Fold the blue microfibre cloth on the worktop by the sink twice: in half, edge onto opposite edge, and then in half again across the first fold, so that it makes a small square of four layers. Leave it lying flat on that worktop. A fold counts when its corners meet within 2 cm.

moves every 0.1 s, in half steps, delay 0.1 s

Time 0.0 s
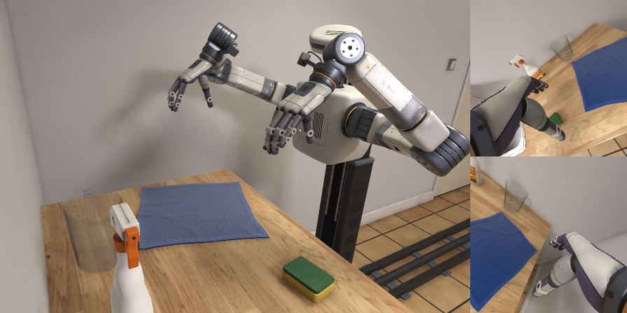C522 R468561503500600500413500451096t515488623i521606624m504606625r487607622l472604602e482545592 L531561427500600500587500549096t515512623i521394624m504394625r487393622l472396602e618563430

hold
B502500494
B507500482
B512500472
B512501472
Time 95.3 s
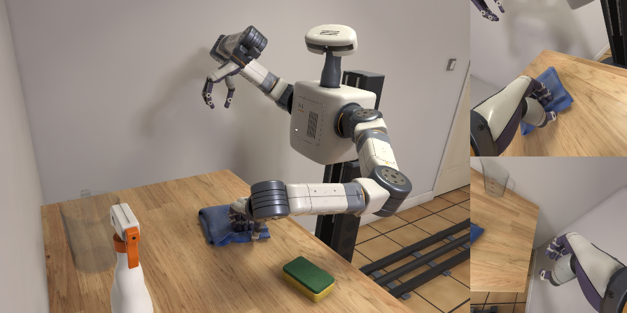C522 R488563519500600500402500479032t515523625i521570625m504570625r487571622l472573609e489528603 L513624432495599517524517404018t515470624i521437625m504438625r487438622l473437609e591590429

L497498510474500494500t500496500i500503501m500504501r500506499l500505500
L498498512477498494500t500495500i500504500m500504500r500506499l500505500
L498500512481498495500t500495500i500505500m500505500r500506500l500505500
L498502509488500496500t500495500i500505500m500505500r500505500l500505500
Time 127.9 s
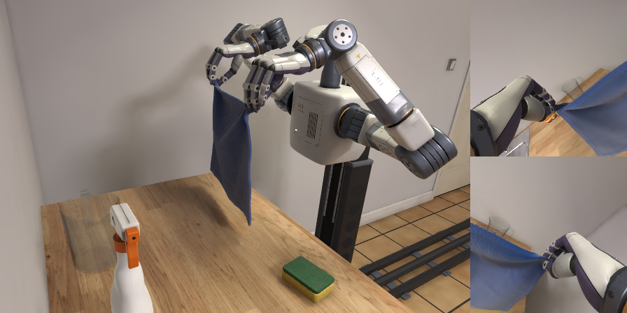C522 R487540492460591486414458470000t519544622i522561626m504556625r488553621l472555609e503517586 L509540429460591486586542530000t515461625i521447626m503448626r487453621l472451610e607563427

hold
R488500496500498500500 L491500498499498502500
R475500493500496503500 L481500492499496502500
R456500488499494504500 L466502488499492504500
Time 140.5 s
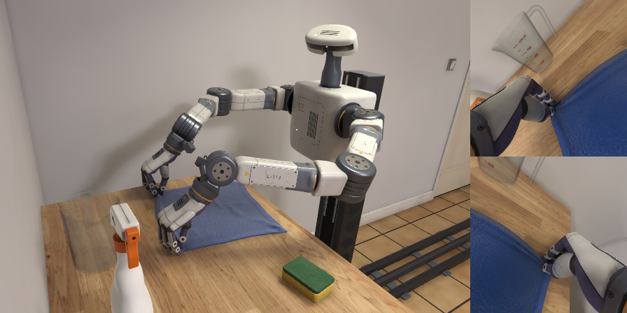C522 R442625482501600501407501463001t515536625i521553626m503551627r487547622l472549609e484573572 L468625417501600500593499536000t515463625i523448626m504448627r487453622l472451609e571585435

R502486501 L504488498
R513462503497500503500 L513464503499498502500
R528436510497500507500 L529440508497498507500i497512495
R552420519495500516500 L550422517495500516500
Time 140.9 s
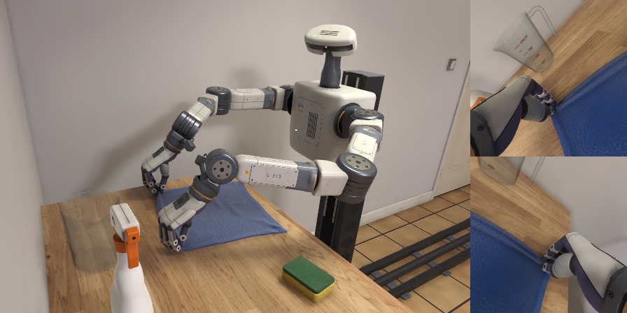C522 R444621482500600500407500463000t515537625i522553626m502550627r487547622l472549609e483569575 L469621418500600500593500536000t515462625i523449626m504448627r487453622l472451609e575583433

R571420526492500522500 L571424524492500522500
R587432529490500525500 L583434528491500524500
R591444530491500524500 L587446529491500524500e615486475
R584460529494500521500e497472523 L580460528492500522500
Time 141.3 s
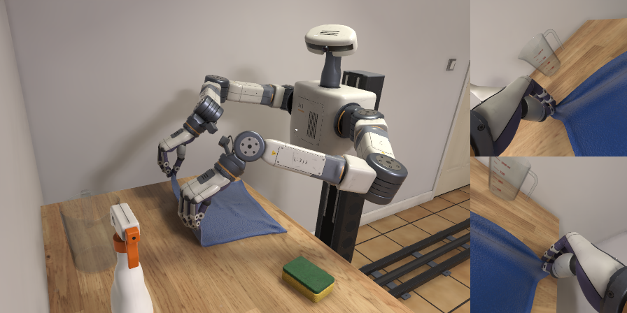C522 R459605488484598493408482464000t515537625i523553626m502551627r487547622l472549609e481559583 L484606423484599493592517536000t515462625i523449626m504448627r487453622l472451609e595581428

R570472525495500516500 L568472524493500518500
R544486515497500510500 L545486518497500510500
R519494505
R504502501500500500500
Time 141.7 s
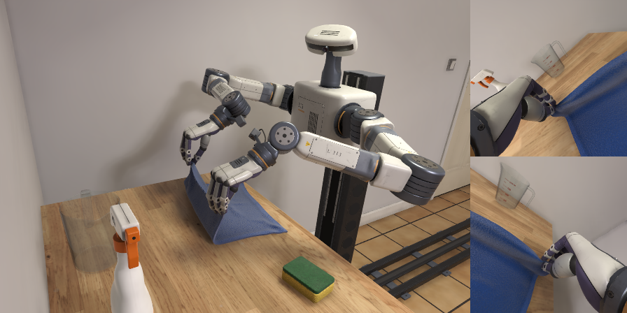C522 R469601491475596490410473465000t515538625i523553626m502551627r487547622l472549609e481557585 L493602426476596490590526535000t515461625i523449626m504448627r487453622l472451609e607580427

hold
hold
R500500500 L503500500
hold
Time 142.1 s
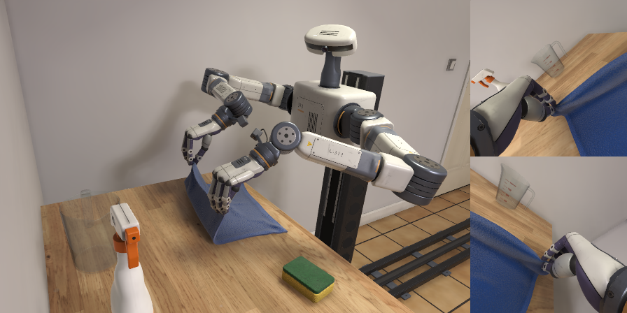C522 R469601491476596490410474465000t515538625i523553626m502551627r487547622l472549609e481557586 L493602426476597490590526535000t515461625i523449626m504448627r487453622l472451609e607580427

hold
hold
R522502508498500506500 L521500506498500506500
R550502517494500513500 L547500515494500513500
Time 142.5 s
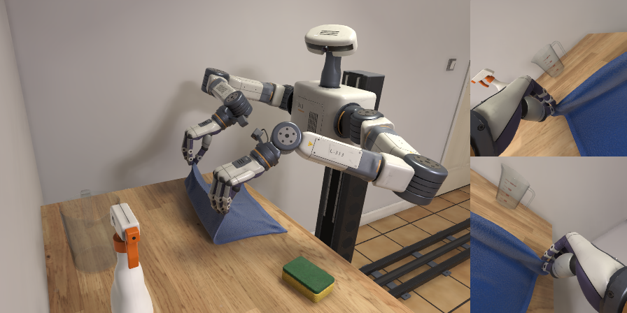C522 R469601491476596490410474465000t515538625i523553626m502551627r487547622l472549609e481557586 L493602426476597490590526535000t515461625i523449626m504448627r487453622l472451609e609580427

R581500527492498522500 L578500524492498522500
R597500532492498527500 L595502532492498527500
R605506536490500528500 L602508536490498528500
R605518536490500525500e530468450 L601518535490500525500
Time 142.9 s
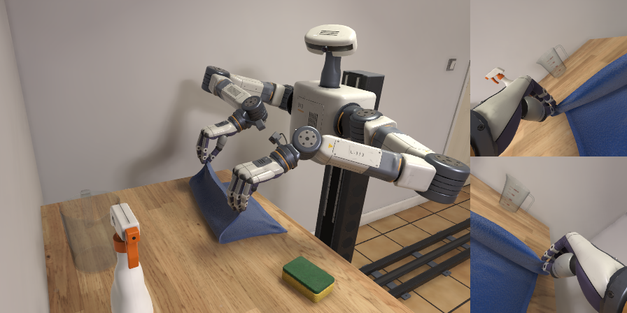C522 R484601496462591484416459466000t515538625i523553626m502551627r487547622l472549609e482554583 L508602431462591485584541534000t515461625i522449626m504448627r487453622l472451609e631578430

R596542534491500524500e541468433 L593540531490500522500
R584564529494500521500e532512428 L581562527492500519500
R563578520497500513500e512574440 L559574522496500515500
R541580513498500506500e500596459 L539576516
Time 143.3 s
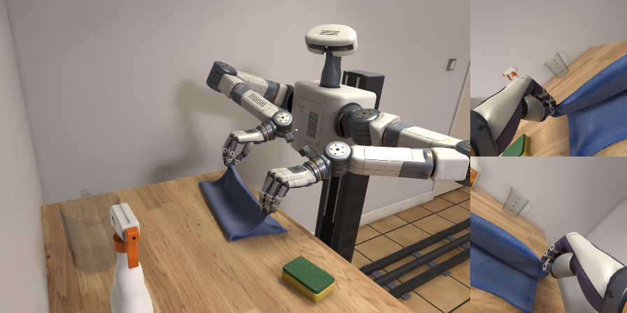C522 R502610502449583479423444469000t515538625i523553626m502551627r487547622l472549609e488556571 L525610437449583479577555531000t515461625i522449626m504448627r487453622l472451609e649571437

R519566508 L518562509
R509548505m502491495 L510546503i498508497m501509495r500499500
R504526501t501514495i498493497m502497497r500505500l499504500 L504524501t501489496i499503499m501504497r500495500l499495501
Rt500501498i498505499m501507498r500511500l499511501 L501510498499500502500t500503499i500492500m500494498r500491500l499488501
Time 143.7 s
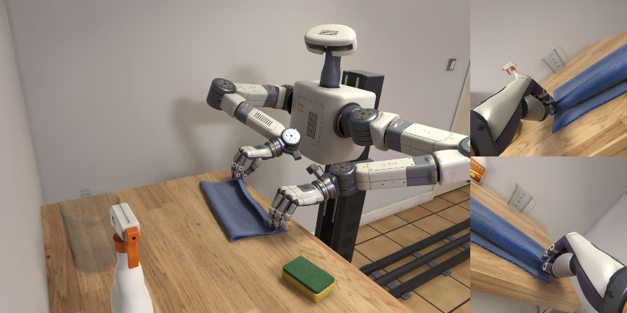C522 R505621504447582478424443469000t515538625i523554626m502551627r487547622l472549609e488566567 L528622439447582479576557531000t515459624i521451625m504447628r487453622l472451609e650571438

Rt500491499i499511499m501510497r500514501l499519501 Lt500512500i500485501m500487499r499480502l500485500
Rt500489500i499512500m501513499r501509500l501513500 L498500499t500514501i500484501m500487499r500485501l501485500
Rt500489500i500509499m501510500r500509500l501507499 L500498500t500511501i499488500m500492499r501492499l501492499
Rt500496500i500503500m501505501l501503499 Lt500504500i499496499m500498499r501498498l501496499
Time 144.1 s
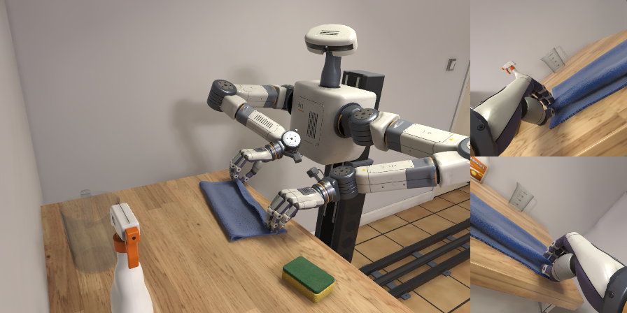C522 R505622504447582478424443469019t515530624i521565626m503563625r488560622l472566610e488566567 L528622439447582478576558531019t515470624i521436626m504435626r487435623l472434610e649571438

Ri500499500
Rr500502500 Ll500499500
Ri500499500
hold
